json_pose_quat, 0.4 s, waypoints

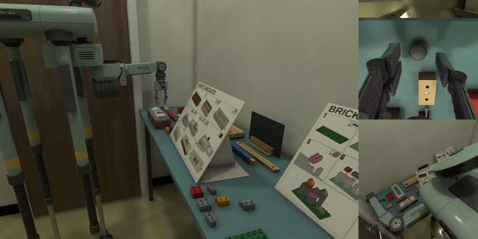R 579 453 811, 0 -1 -100, 100 0 0, 46. Base. Camera 244 -1013 1184, 29 90 -32, 95 -31 -1
{"arm": {"position": [0.579, 0.453, 0.811], "rotation": [0.004, 0.706, 0.708, -0.002], "gripper": 0.046}, "base": [0.000, 0.000, 0.000]}

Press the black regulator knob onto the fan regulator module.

{"arm": {"position": [0.579, 0.453, 0.799], "rotation": [0.000, 0.706, 0.708, 0.002]}}
